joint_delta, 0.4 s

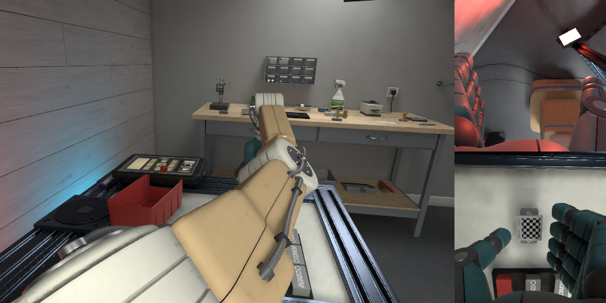R joints 49 72 36 -133 97 -84, 491 -803 920, 10 -12 -99, -70 -71 2, 60, tips 0 -44 181, 43 41 183, 14 41 183, -14 41 183, -43 41 183. L joints 50 15 65 16 -110 99, 653 242 747, 0 0 -100, 0 -100 0, 156, tips 0 97 180, 43 -93 183, 14 -93 183, -14 -93 183, -43 -93 183. Torso joints 399. Camera -61 -206 1292, 74 -61 -30, -63 -78 4

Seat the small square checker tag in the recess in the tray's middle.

R540482433461484472501t500499500i500500500m500500500r500500500l500500500 L500500498500501500500
